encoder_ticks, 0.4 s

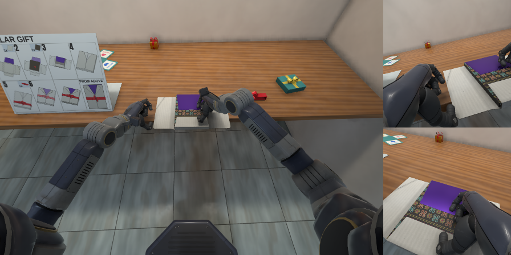R joints 31 46 -67 84 41 -58 47, 575 -25 15, -4 50 -86, 100 3 -3, 31, tips 16 15 107, 16 78 108, 6 44 74, -10 40 66, -21 39 59. L joints 74 37 -90 101 38 -36 32, 549 161 24, 32 -49 -81, -94 -8 -32, 31, tips 16 -15 108, 16 -79 108, 6 -44 74, -10 -41 66, -21 -39 60. Torso joints 507. Base. Head 0 54. Camera 104 1 559, 59 0 -81, 0 -100 0
2404,2569,1288,3008,2514,1394,2588,31,16,15,107,16,78,108,6,44,74,-10,40,66,-21,39,59,2893,2468,1024,3196,2482,1643,2416,31,16,-15,108,16,-79,108,6,-44,74,-10,-41,66,-21,-39,60,507,0,0,2048,2046,2661

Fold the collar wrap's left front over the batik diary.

2399,2569,1286,2998,2517,1396,2586,34,16,15,107,15,85,110,6,44,75,-10,40,67,-21,39,60,3020,2295,954,3181,2296,1709,2421,31,16,-15,108,16,-80,109,6,-44,73,-10,-41,66,-22,-39,60,507,0,0,2048,2046,2661
